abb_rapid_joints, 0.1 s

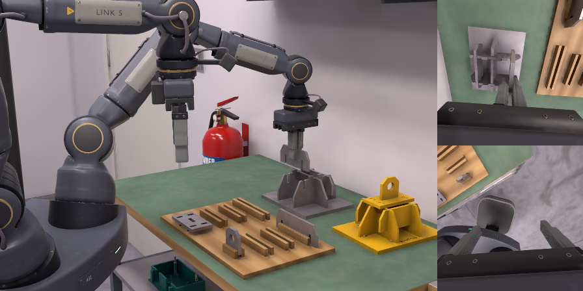R joints -36 13 -5 92 -16 86 14, 383 -100 307, 0 0 -100, 34 -94 0, 110. L joints 21 34 -5 68 -16 71 -66, 513 463 144, 0 0 -100, -71 -70 0, 6. Torso joints 528. Base. Camera 704 -1080 575, -24 94 -25, 97 24 -2
T_ROB_R: MoveAbsJ [-35.7,12.9,-4.8,92.0,-16.1,85.8,13.7], vmax, fine, tool0;
T_ROB_R: g_MoveTo 110.0;
T_ROB_L: MoveAbsJ [20.7,33.6,-4.8,67.7,-16.4,71.0,-65.7], vmax, fine, tool0;
T_ROB_L: g_MoveTo 5.7;
Set_torso [527.8];
Set_base [0.0,0.0,0.0];

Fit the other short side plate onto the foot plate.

T_ROB_L: MoveAbsJ [21.7,35.0,-4.9,67.3,-16.3,69.7,-66.5], vmax, fine, tool0;
T_ROB_L: g_MoveTo 0.0;
